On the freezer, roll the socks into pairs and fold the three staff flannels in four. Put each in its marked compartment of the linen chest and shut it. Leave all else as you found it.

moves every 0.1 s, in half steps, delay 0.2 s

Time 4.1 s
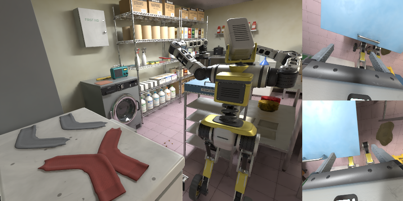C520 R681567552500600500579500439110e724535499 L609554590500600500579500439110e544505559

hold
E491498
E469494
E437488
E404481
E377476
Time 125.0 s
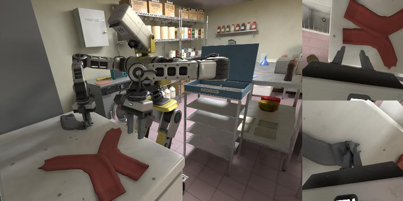C520 R400599444501600500600499500007e379514506 L480571363488598487427501569045e556522388

R489476503499504467500
R487482501499506467500
R484484501499508470500
R482486501498510472500
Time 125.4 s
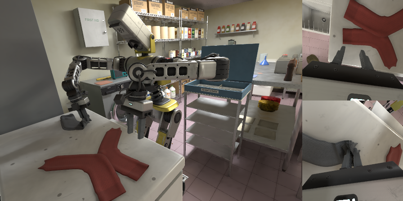C520 R398594444523597499597477496007e376518512 L480571363488598487427500569045e556522388

R479486501496512470500
R477488502496512470500
R477492502498510472500
R477494502498510472500
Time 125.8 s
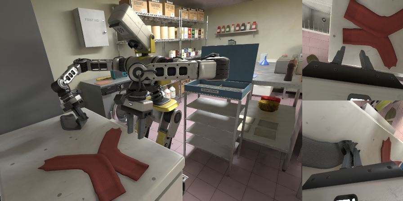C520 R393591445544590494589456490007e374523517 L480571363488598487427500569045e556522388

R475496502496512473500
R475502502495512474500
R476506504495512477500
R477510505493512479500
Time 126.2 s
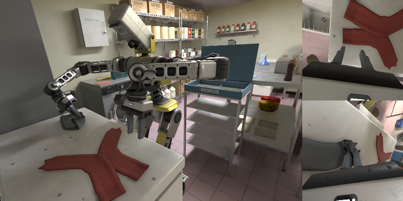C520 R388589445560579488577439485007e373528519 L480571363488598487427500569045e556522388

R476512504493512479500
R476518504495512477500
R479520501496512479500
R484518501496510484500
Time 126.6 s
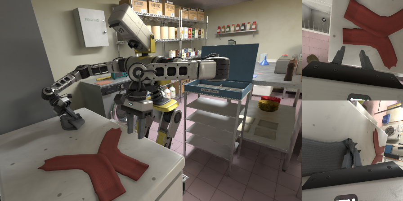C520 R383592446571567478565426482007e373535521 L480571363488598487427501569045e556522388

R490512501496506490500
R496504501499502496500
hold
R500500500
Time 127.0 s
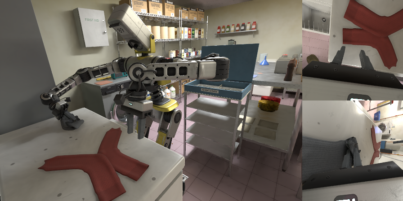C520 R380595447576559472555419480007e374540520 L480571363488598487427501569045e556522388

hold
hold
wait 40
R506498497500500500514
R510496496
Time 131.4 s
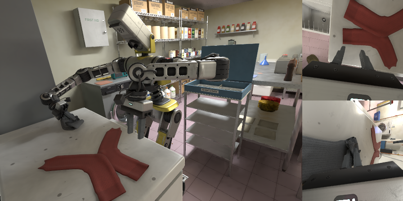C520 R380595447576559473555419480007e374540520 L480571363488598487427501569045e556522388

R507494496
R504492499500500500509
R501490499
R500488500
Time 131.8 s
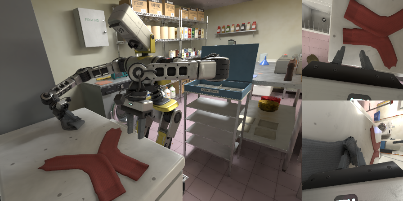C520 R381594446576559473556419480030e374540520 L480571363488598487427501569045e556522388

R496486501
R490484504
R482482507
R477480508
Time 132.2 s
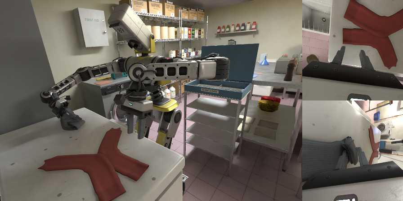C520 R380591446576559473556419480030e374538521 L480571363488598487427501569045e556522388

R474476511
R472476511
R480484508
hold
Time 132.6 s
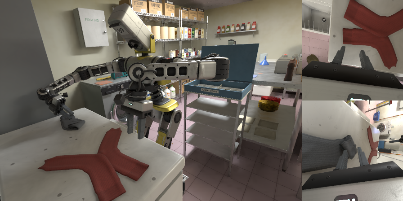C520 R376587448576559472556419480030e374537521 L480571363488598487427501569045e556522388

hold
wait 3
R503498497501498504504
R506496494503496509505
R510492490504494518500
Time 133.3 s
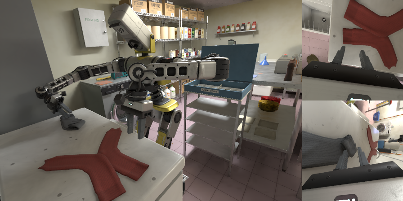C520 R374585449576559473556419480030e374536521 L480571363488598487427501569045e556522388

R513490490505490528504e496462499
R513492490507488533500e499456499
R514494489507488533504
R516496490507488533500
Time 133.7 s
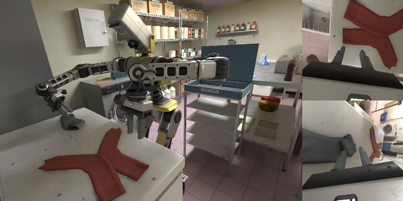C520 R376584447569569478567428481039e373531521 L480571363488598487427501569045e556522388

R514498492508488531504
R514500492508488531500
R516500490507488533505
R516500490507488533500
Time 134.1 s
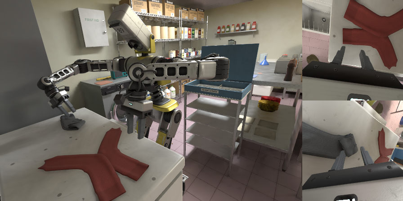C520 R379583445551585488583447484047e374524519 L480571363488598487427501569045e556522388

R514502492507490533500
R517504495507492533500
R520506495504496533500
R523512495502500534500
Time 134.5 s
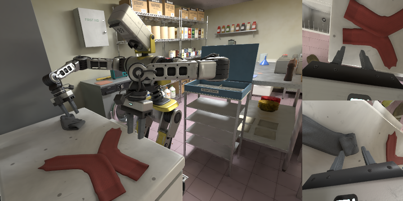C520 R382583443530595496595470490052e375517516 L480571363488598487427501569045e556522388

R523520498504500535500
R521526499504500535500
R517530500502500534500
R510538502501500527500e516488468
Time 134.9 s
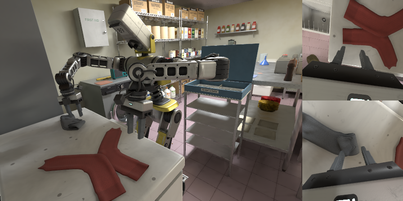C520 R387586442504600500599496491052e378512512 L480571363488598487427501569045e556522388

R506546500501500518500
R501542501501500510500
R500532500501500504500
R500516500500500503500
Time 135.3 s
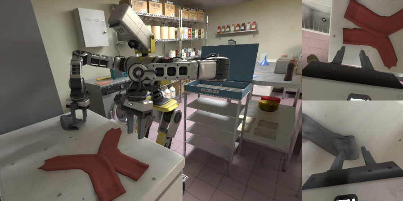C520 R390594442484599501598516491052e381509505 L480571363488598487427501569045e556522388

hold
hold
hold
hold
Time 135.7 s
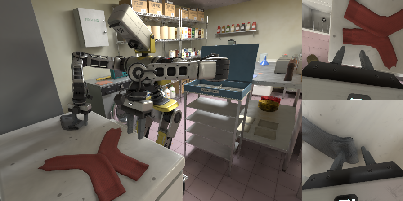C520 R390598442481598502598519491052e381511503 L480571363488598487427501569045e556522388

R500502500
R500506500
R500508500
R499508501
R499506501
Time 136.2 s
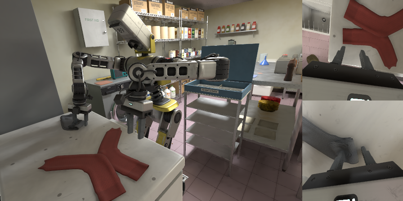C520 R390599442481598501598519491052e381511503 L480571363488598487427501569045e556522388

hold
R500506500
hold
hold
hold
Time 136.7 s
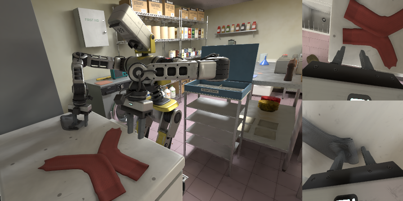C520 R390600442481598501598519491052e381512502 L480571363488598487427501569045e556522388

R499504501501500499494
R496504501
R494504503499500499490
R496504501
R496506501501500499494
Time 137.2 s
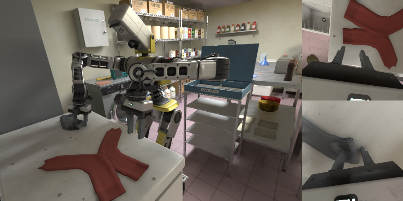C520 R389600442481598502598519491047e381512502 L480571363488598487427501569045e556522388

R496506501
R497506503501500499490
R494504503500500497490
R496506501500500497495
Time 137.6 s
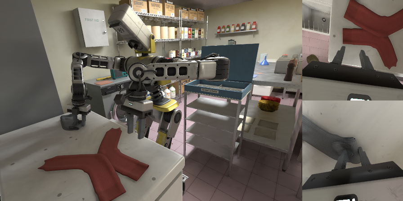C520 R388599442481598501598519491035e381512503 L480571363488598487427500569045e556522388

R496506501
R496506501501500499493
R494506503
R494506503501500499493
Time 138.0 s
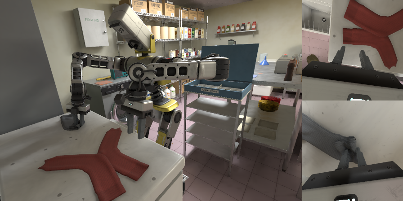C520 R387599442481598501598519491022e380512504 L480571363488598487427501569045e556522388

R494506503
R494506503500500500494
R494506503500500500494
R494506503
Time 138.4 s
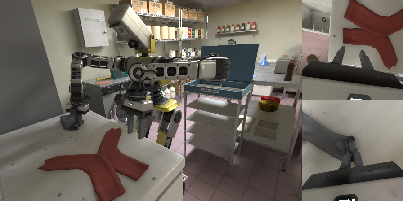C520 R386599443481598501598519491012e380512504 L480571363488598487427500569045e556522388

R493506501
hold
R496504501
hold
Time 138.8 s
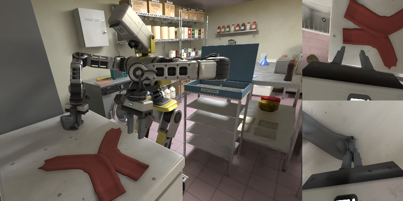C520 R385599443481598501598519491009e380512504 L480571363488598487427500569045e556522388

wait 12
R501502499
R507498496501500499500
R516494488
R526492478
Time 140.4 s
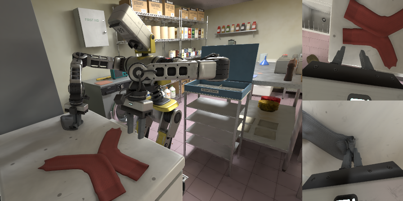C520 R385599443481598501598519491009e380512504 L480571363488598487427501569045e556522388

R534494469500500497500
R537496467501500496500
R536498462501500496500
R536500460499500496500
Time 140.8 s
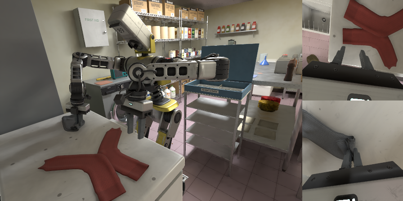C520 R390597438482598502598518491009e382512500 L480571363488598487427501569045e556522388

R537502461499500496500
R536500462499500496500
R530500462499502496500
R525500465
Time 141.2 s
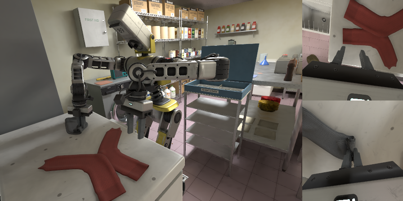C520 R398597430485599502598515491009e386514492 L480571363488598487427501569045e556522388

R520498472499500496500
R515498478500500494500
R507496485499504490500
R502492493497508483500
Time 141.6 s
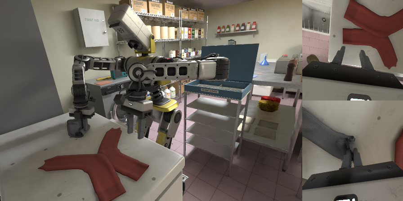C520 R403597423488599502599512490009e390516486 L480571363488598487427501569045e556522388

R493484501493512476500
R489480505493516473500
R486478508493516470500
R484480510495516469500
